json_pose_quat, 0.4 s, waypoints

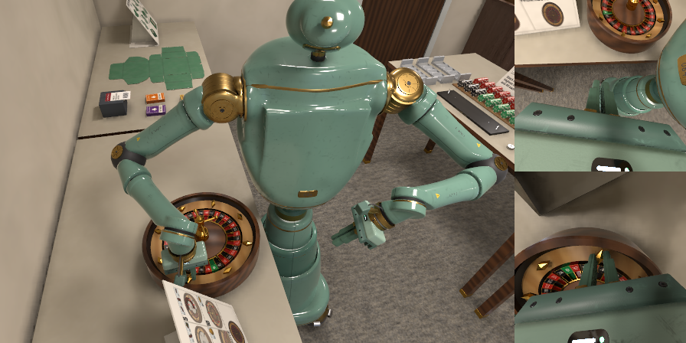R 309 -362 907, 0 0 -100, 18 -98 0, 13. L 309 45 1022, -9 -65 -75, -99 15 0, 4. Base. Camera 793 -250 1754, -72 11 -68, 12 99 3
{"right": {"position": [0.309, -0.362, 0.907], "rotation": [0.002, 0.996, 0.092, -0.002], "gripper": 0.013}, "left": {"position": [0.309, 0.045, 1.022], "rotation": [0.265, 0.611, -0.709, 0.232], "gripper": 0.004}, "base": [0.000, 0.000, 0.000]}

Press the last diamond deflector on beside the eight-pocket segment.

{"right": {"position": [0.310, -0.362, 0.904], "rotation": [-0.002, 0.996, 0.085, 0.002], "gripper": 0.028}, "left": {"position": [0.309, 0.044, 1.022], "gripper": 0.007}}
